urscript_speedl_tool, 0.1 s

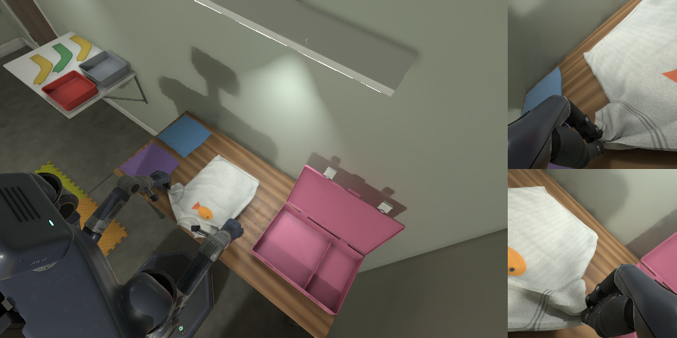R -44 1073 290, 1 100 2, 51 -2 86, 0, tips 15 37 125, 22 51 126, 4 51 125, -12 47 122, -28 49 109. L -361 1124 517, 1 100 2, -61 2 -79, 0, tips 15 -36 125, 22 -51 126, 6 -50 126, -12 -47 121, -28 -49 110. Base. Camera 1161, 5 87 49, 100 -6 0

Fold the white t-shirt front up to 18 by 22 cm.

speedl(in_tool([0.074, -0.006, -0.065, 0.00, 0.00, -0.16]), a=5) # right
rq_move(255) # right
set_thumb([0.000, 0.000, 0.000]) # right
set_index([0.000, 0.000, 0.000]) # right
set_middle([0.000, 0.000, 0.000]) # right
set_ring([0.000, 0.000, 0.000]) # right
set_little([0.000, 0.000, 0.000]) # right
speedl(in_tool([0.006, 0.009, 0.021, -0.01, 0.00, 0.21]), a=5) # left
rq_move(255) # left
set_thumb([0.000, 0.000, 0.000]) # left
set_index([0.000, 0.000, 0.000]) # left
set_middle([0.000, 0.000, 0.000]) # left
set_ring([0.000, 0.000, 0.000]) # left
set_little([0.000, 0.000, 0.000]) # left
set_base([0.000, 0.000, 0.00])
